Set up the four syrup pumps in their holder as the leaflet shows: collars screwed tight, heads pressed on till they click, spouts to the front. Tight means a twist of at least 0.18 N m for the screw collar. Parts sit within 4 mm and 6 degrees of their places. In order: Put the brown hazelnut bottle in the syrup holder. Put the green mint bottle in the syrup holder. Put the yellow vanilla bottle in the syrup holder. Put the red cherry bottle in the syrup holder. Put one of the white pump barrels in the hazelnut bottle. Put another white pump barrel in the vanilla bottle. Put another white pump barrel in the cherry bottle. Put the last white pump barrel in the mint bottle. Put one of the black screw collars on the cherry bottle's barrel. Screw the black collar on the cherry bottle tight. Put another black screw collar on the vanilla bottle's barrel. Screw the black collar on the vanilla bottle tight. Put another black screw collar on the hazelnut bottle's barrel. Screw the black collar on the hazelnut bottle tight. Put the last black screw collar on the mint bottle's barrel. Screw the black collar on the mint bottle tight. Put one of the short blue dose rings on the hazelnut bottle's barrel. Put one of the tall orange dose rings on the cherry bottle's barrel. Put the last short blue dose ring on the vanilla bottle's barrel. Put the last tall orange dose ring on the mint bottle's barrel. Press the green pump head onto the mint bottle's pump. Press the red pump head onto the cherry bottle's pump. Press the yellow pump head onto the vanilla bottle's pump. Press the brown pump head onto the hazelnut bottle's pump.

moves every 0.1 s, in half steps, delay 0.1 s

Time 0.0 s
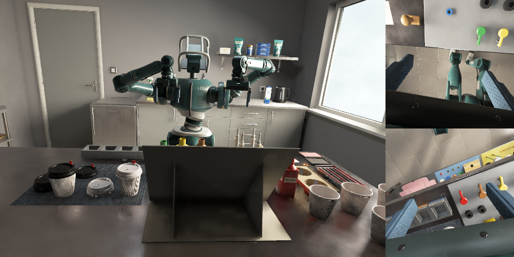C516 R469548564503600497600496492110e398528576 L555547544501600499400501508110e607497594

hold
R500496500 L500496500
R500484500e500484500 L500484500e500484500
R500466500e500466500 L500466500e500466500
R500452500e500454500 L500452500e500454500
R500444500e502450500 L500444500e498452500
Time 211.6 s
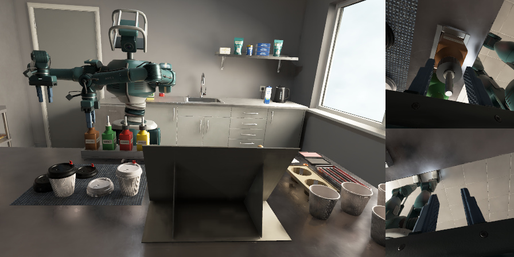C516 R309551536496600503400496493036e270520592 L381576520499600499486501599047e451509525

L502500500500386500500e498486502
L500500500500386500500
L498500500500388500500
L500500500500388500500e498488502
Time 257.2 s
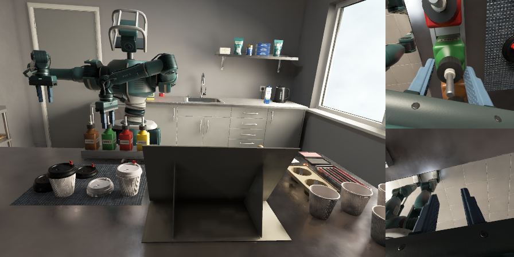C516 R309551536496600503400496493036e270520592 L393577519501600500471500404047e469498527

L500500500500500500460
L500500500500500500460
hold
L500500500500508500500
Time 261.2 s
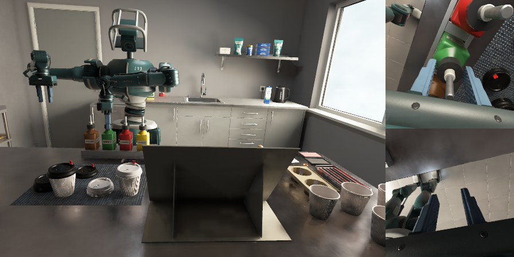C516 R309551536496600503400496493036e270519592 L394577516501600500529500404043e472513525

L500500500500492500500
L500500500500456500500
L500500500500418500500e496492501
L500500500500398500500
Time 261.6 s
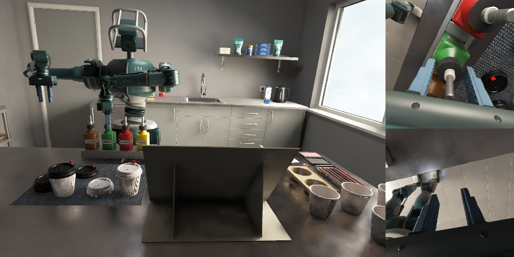C516 R309551536496600503400496493036e270519592 L394577516501600501541500409047e472513525

L498500500500394500500
L500500500500392500500
L500500500500392500500e498494500
L500500500500394500500
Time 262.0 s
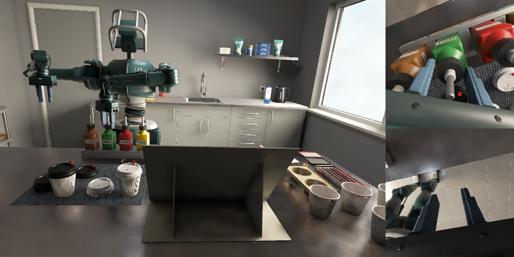C516 R309551536496600503400496493036e270520592 L397577515500600501592500461047e472513525

L500500500500394500500
L500500500500394500500e496490501
L500500500500392500500
L500500500500392500500
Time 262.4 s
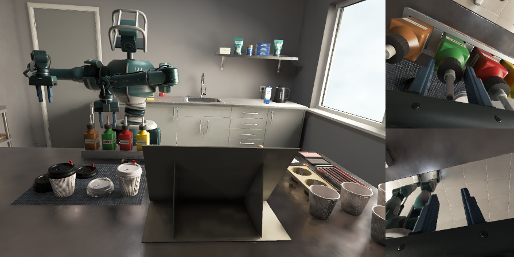C516 R309551536496600503400496493036e270520592 L400577515499600501594500535047e472511525

L500500500500392500500
L500500500500394500500e496492501
L500500500500394500500
L500500500500392500500e500486502
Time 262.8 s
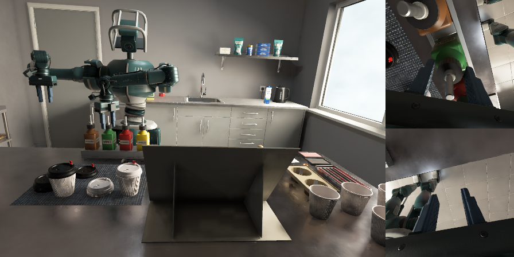C516 R309551536496600503400496493036e270520592 L402577518499600500551500586047e471510525

L500500500500392500500
L500500500500394500500
L500500500500394500500e502488502
L500500500500392500500
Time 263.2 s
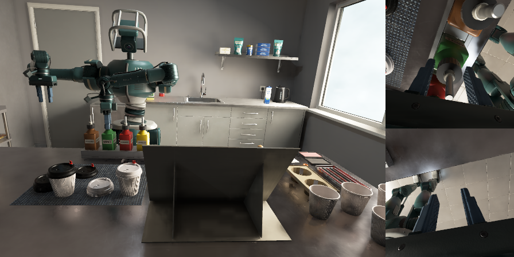C516 R309551536496600503400496493036e270520592 L401577521499600499477501597047e471508525

L500498500500392500500
L500500500500394502500
L500500500500400502500e500488502
L500500500500436500500
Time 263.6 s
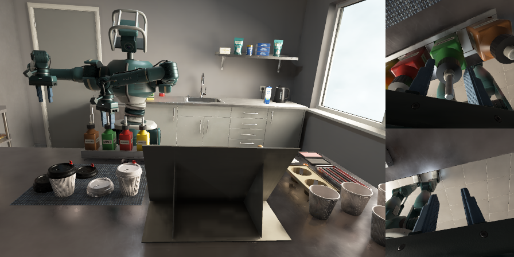C516 R309551536496600503400496493036e270520592 L398577523500600499411500546047e471506525

L500500500500474500500
L500500500
L500500500500500500460
L500500500500502500460
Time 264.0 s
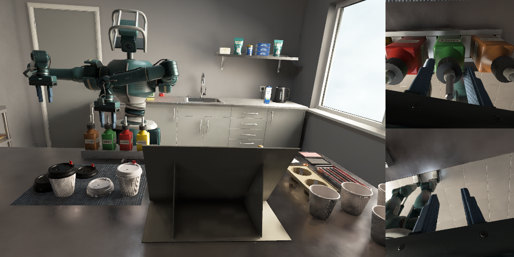C516 R309551536496600503400496493036e270520592 L397577523500600499402500518047e471505526

L500500500500502500460
L500500500500500500490
L500500500500506500490
L500500500500544500490
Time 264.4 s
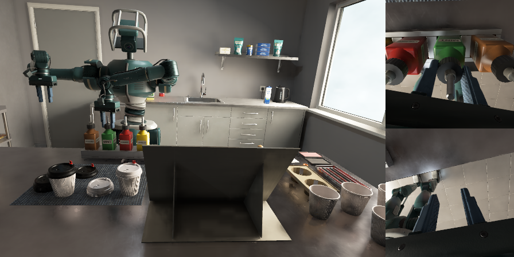C516 R309551536496600503400496493036e270520592 L397577523500600499402500519036e471505526

L500500500500584500500
L500500500500604500500e498510498
L500500500500608500500
L500500500500608500500
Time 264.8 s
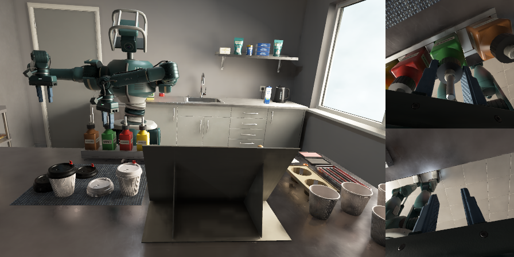C516 R309551536496600503400496493036e270520592 L399577523499600499422500563036e471507525

L500500500500608500500e498510498
L500500500500608500500
L500500500500610500500
L500500500500610500500e502504500
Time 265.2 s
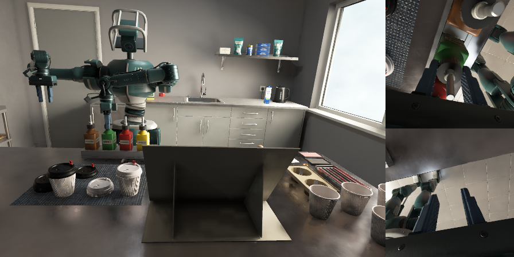C516 R309551536496600503400496493036e270520592 L401577521499600500479500598036e471509525

L500500500500608500500
L500500500498608500500
L500500500498608500500e502504500
L500500500500610500500
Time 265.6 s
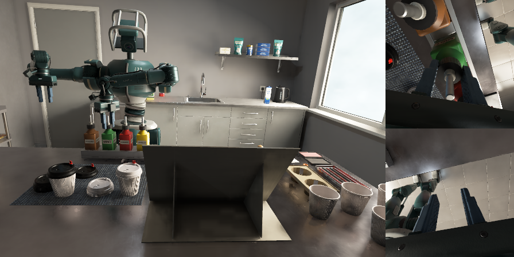C516 R309551536496600503400496493036e270520592 L402577518499600501561500579036e471510525

L498500498500610500500
L498500500500610500500
L500500500500602500500e500502500
L500500500500568500500
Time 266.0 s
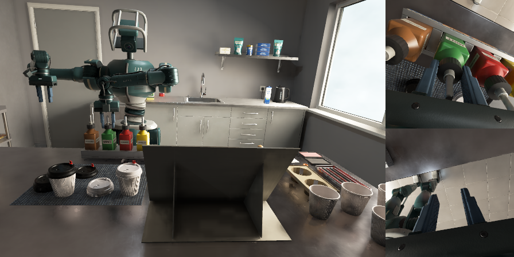C516 R309551536496600503400496493036e270520592 L400577515500600501599500514036e471512525

L500500500500530500500
hold
hold
L500500500500524500500
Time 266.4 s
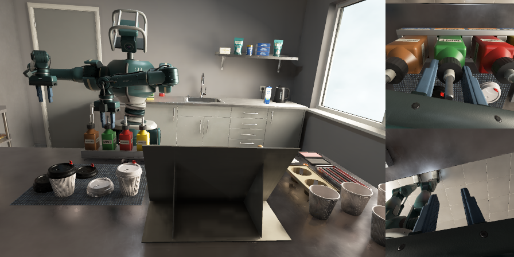C516 R309551536496600503400496493036e270520592 L398577515500600501599500484036e472512525

L500500500500544500500
L500500500500536500500
hold
hold
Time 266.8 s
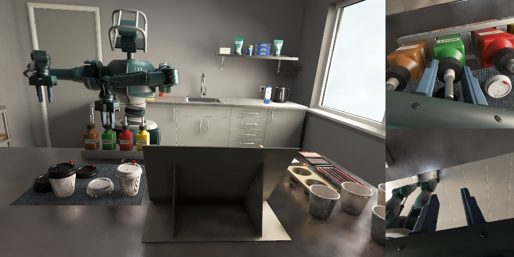C516 R309551536496600503400496493036e270520592 L398577514500600501594500466036e472512525

hold
L500500500500504500514
L500500500500504500511
hold
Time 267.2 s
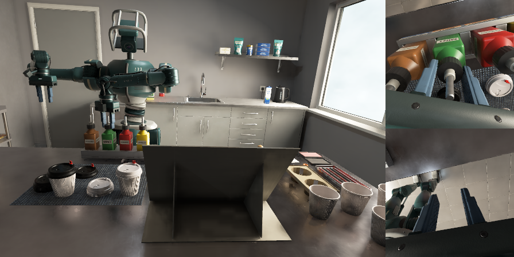C516 R309551536496600503400496493036e270520592 L397577514500600501593500464042e472512525

hold
L500494500
L500482500
L500462500
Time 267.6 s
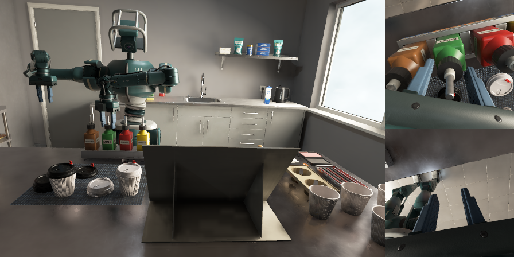C516 R309551536496600503400496493036e270520592 L397577514500600501593500463050e472512525

L500440502
L502424500500498500497e501458506
L506414499500494500500e505450509
L516420498500484500500e518454512
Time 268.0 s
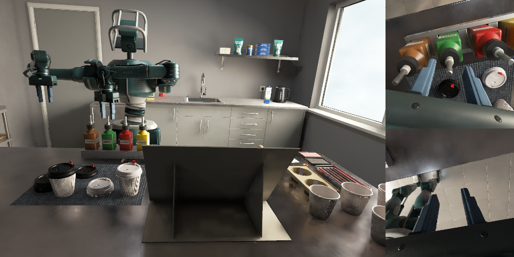C516 R309551536496600503400496493036e270520592 L398564515500600500593500464044e472507525

L532438499502470500500
L551462501502456500500
L565484501500444502500
L573494499500438502500
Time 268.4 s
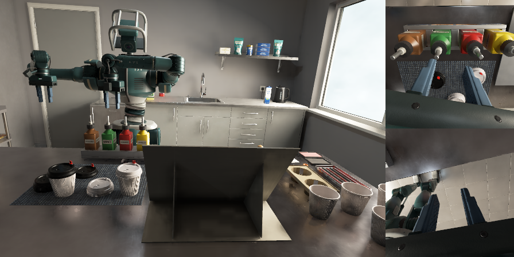C516 R309551536496600503400496493036e270520592 L406552515500600501599501488044e478499528

L577500499500434500500e575492527
L577500499502434500500e571490532
L577500499502434500500e574494536
L577500501500434502500e568498539
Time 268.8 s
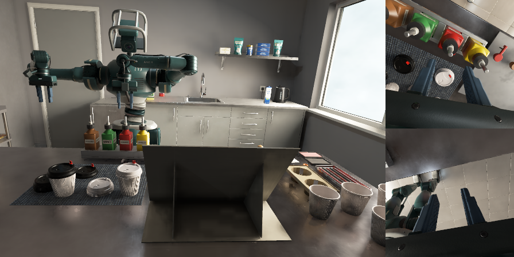C516 R309551536496600503400496493036e270520592 L424552515498600501594502534044e494498534

L577502499500434500500
L577500499500434500500
L577500499502434500500
L577500501502434502500
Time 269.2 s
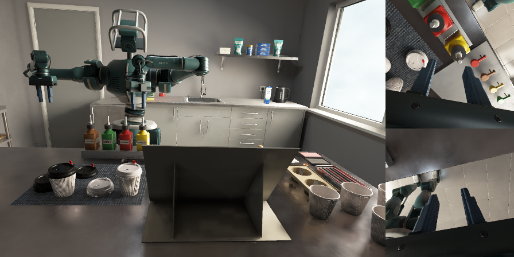C516 R309551536496600503400496493036e270520592 L441552517497600499567503574044e508498542

L575500499502434502500e556504552
L575500499500434500500e550502553
L575500499500434500500e546506554
L577500501502434500500e547512556
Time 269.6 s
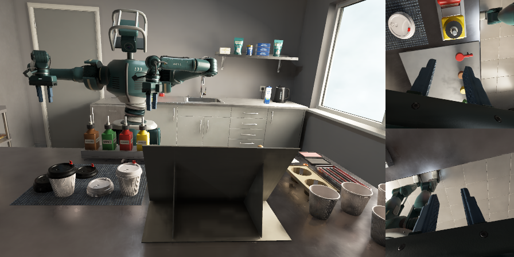C516 R309551536496600503400496493036e270520592 L458552519496600498525503597044e520499553

L577500501502434502500e543514556
L577500501502434502500e539514557
L575500499500434500500
L577500499500434500500
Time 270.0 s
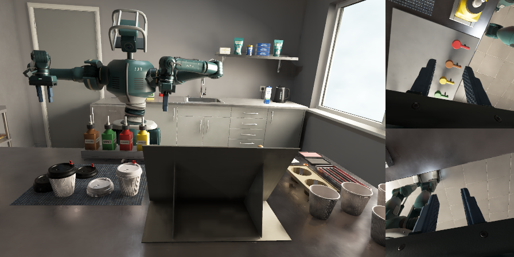C516 R309551536496600503400496493036e270520592 L471552521496600498484501599044e529502565

L577500499502434500500
L577500499502434502500
L577500499502434500500
L577500499502434500500
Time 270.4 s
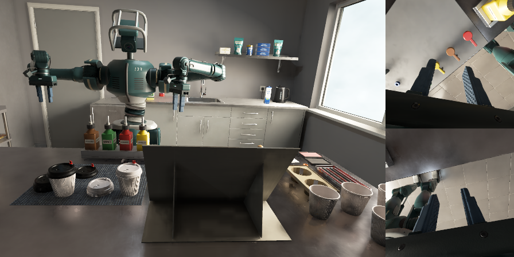C516 R309551536496600503400496493036e270520592 L487552522496600497435500576044e534506576

L577500501502434500500
L579500499500434502500
L579502499500434500500
L577502499502434500500
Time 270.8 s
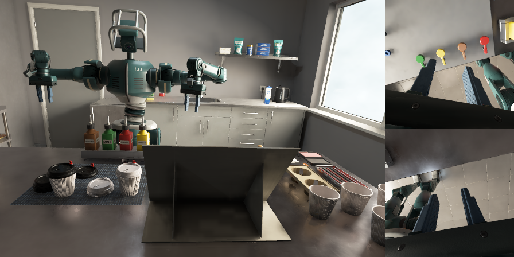C516 R309551536496600503400496493036e270520592 L500552523497600496410499543044e538510584

L577500501502434500500
L577500501502434502500
L577500499500434500500
L579500499502434500500
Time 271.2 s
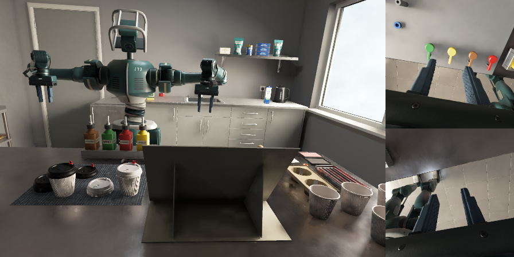C516 R309551536496600503400496493036e270520592 L514552523498600496400498496044e539513590

L579498501502434500500
L579500501502434500500
L579500499502436500500
L579500499502436500500e498496502
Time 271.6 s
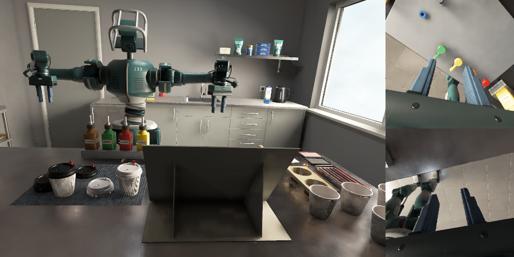C516 R309551536496600503400496493036e270520592 L530552522499600497416498445044e539514593

L577500499502434500500e498492500
L577500499502434498500
L577504501502436498500
L567516502502444498500
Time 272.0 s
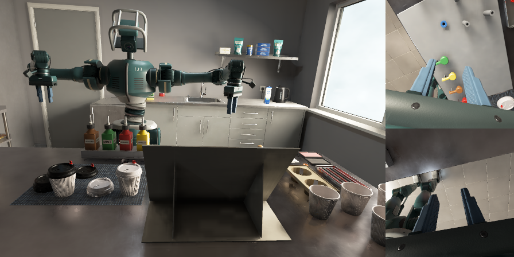C516 R309551536496600503400496493036e270520592 L546552520500600499451499413044e539513592

L553534502502454500500
L536560501502468500500
L520584499500482498500
L508602501
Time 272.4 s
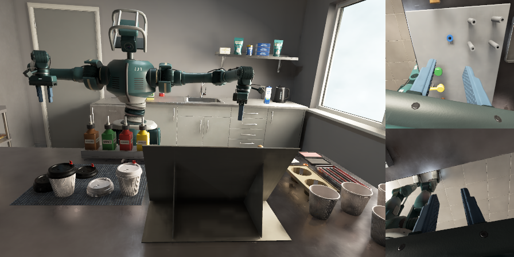C516 R309551536496600503400496493036e270520592 L555559519500600500477500403044e539514590

L502610502
L502610502500500500500
L502604500
L500590500e498508486
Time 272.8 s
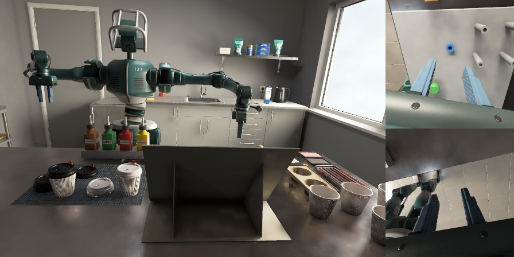C516 R309551536496600503400496493036e270520592 L557584519501600501480501402044e539517591

L500568500e500504486
L500540500e501502490
L500518500e501502496
hold
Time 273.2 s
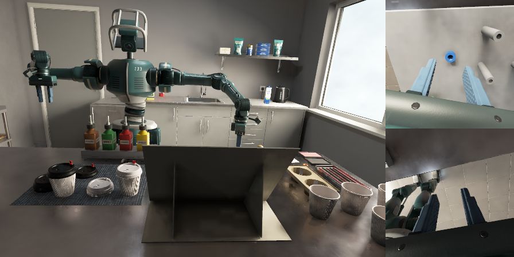C516 R309551536496600503400496493036e270519592 L557597519501600501480501402044e539519588

hold
hold
L498510498
L496522499
L496540499
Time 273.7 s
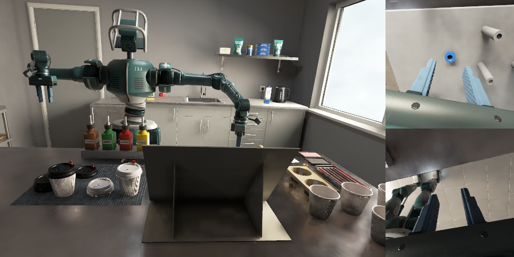C516 R309551536496600503400496493036e270520592 L556597519501600500480500402044e539519587

L498550498
L498552498
L498546498
L500532500
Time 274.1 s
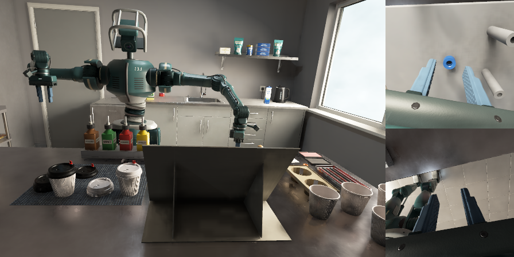C516 R309551536496600503400496493036e270520592 L556607518501600500480501402044e538521584

L500520500
hold
hold
hold
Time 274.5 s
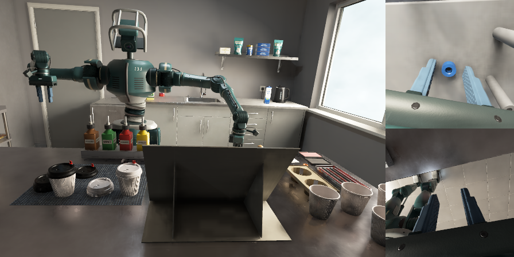C516 R309551536496600503400496493036e270520592 L556611518501600500480501402044e537522582

L500500500500500500460
L500500500500500500460
L500500500500500500460
L500500500500500500466
hold
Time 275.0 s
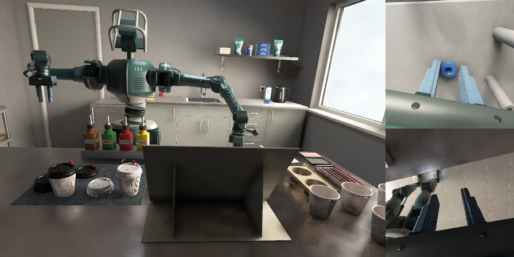C516 R309551536496600503400496493036e270520592 L556611518501600500480500402030e537522582

hold
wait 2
L500496500
L500488500
L500476500
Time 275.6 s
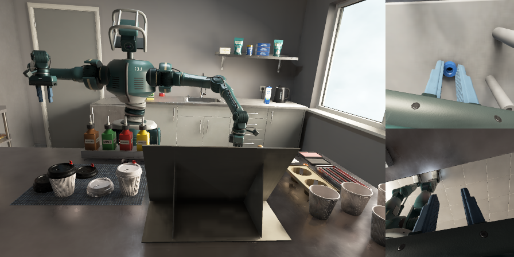C516 R309551536496600503400496493036e270520592 L556611518501600500480501402020e537522582

L500462500
L498454500
L500456500
L500470500
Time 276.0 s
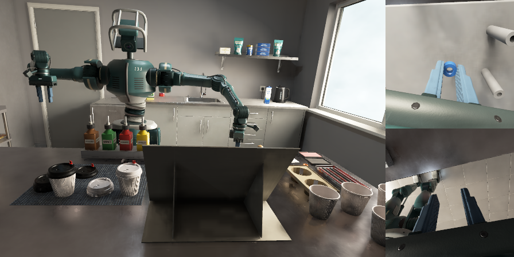C516 R309551536496600503400496493036e270520592 L556605518501600500480500402020e538521585

hold
L500498500
hold
hold
L484492498500504500500
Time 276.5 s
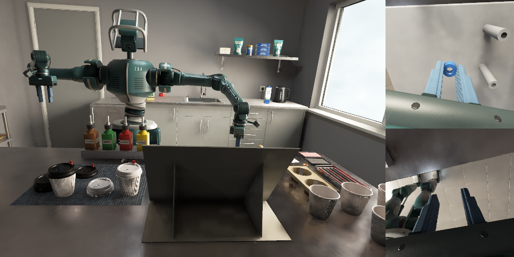C516 R309551536496600503400496493036e270520592 L556600518501600500480501402020e538520586

L464482499500508500500
L439470499500512500500
L423464501500516500500
L409456501500520502500
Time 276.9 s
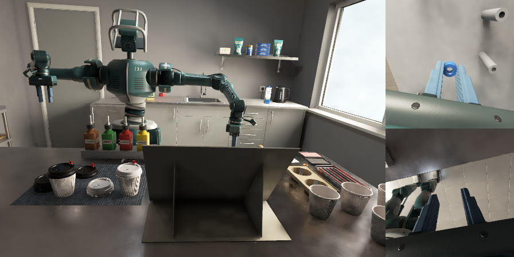C516 R309551536496600503400496493036e270520592 L549597518501600500475500403020e539519589

L401454500500520502500
L399452501500522502500
L399452501500522500500
L399452501500522500500e496484486
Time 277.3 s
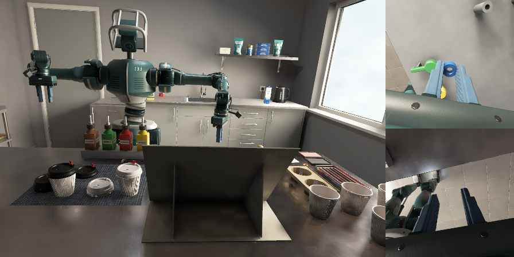C516 R309551536496600503400496493036e270520592 L529588519501600499461500408020e539518592

L397452499502522502500
L399452499502522502500
L399454499502522502500
L399452499500522500500
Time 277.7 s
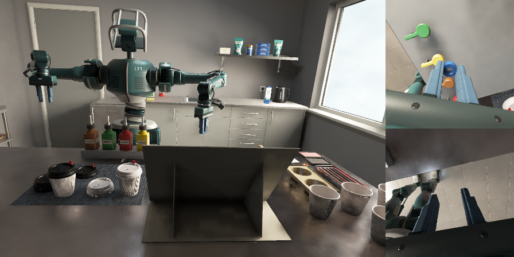C516 R309551536496600503400496493036e270519592 L508577519501600500447501415020e539515588

L399452499500522500500e485470450
L397452501500522502500
L399452499500522502500
L397454499500522502500
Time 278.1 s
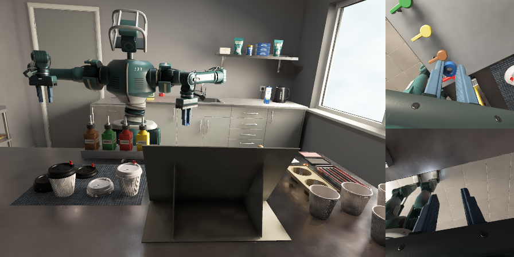C516 R309551536496600503400496493036e270520592 L487567520501600499434500425020e536510579

L397456499500522500500
L397464499500522500500
L395474501500522502500e452462432
L393486500500520502500
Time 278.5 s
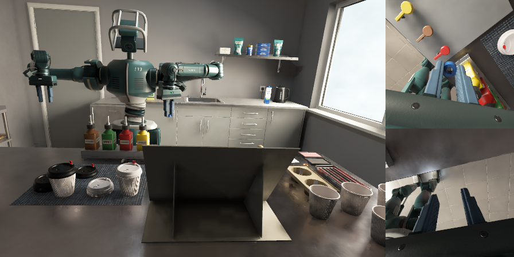C516 R309551536496600503400496493036e270520592 L466558520502600499423501436020e529503564

L391492500500520500500
L387496500500522500500
L387496500500522502500
L387498500500522502500e414482436
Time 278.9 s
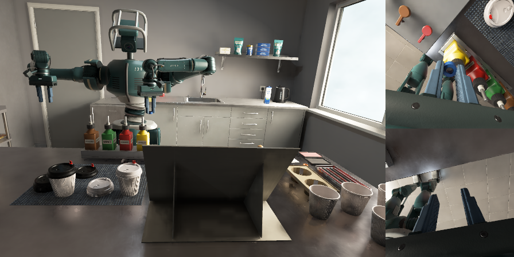C516 R309551536496600503400496493036e270520592 L443556521502600499414501449020e515497549

L389498500500522502500e409482443
L387500498500522500500
L387500498500522502500
L387500498498522502500
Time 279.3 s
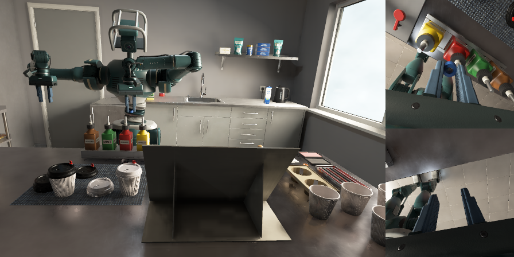C516 R309551536496600503400496493036e270520592 L423556521501600500408501461020e496494536

L387498498498522502500
L389500498500522500500e394498477
L391500498500522500500
L397498499498520500500
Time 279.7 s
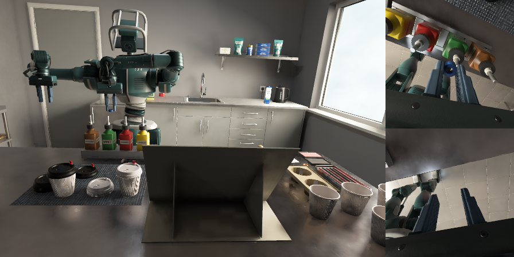C516 R309551536496600503400496493036e270520592 L397556521501600500402501478020e474494529

L405498500498518502500
L425498499500516502500
L447500500500510502500
L474500500
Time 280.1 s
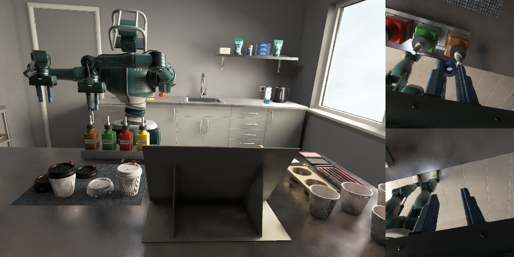C516 R309551536496600503400496493036e270520592 L378555522501600500400501491020e454496528

L492500499498502500500
hold
hold
hold
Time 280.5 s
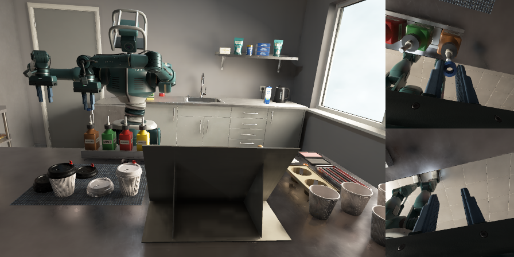C516 R309551536496600503400496493036e270520592 L375555522500600499400500494020e451496528

hold
L502506500
L502512498
L500520498
L500524500
